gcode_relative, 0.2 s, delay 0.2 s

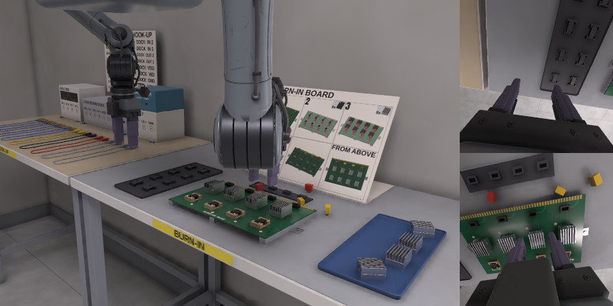R 339 -58 84, 0 0 -100, 1 -100 0, 46. L 240 371 123, 0 -1 -100, 0 -100 1, 60. Base. Camera -408 -631 403, 71 65 -26, 68 -74 1

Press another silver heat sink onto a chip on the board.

T1 G91 G1 X6.0 Y-39.4 Z-0.3 A0.2 B0.1 C0.6 S45.7
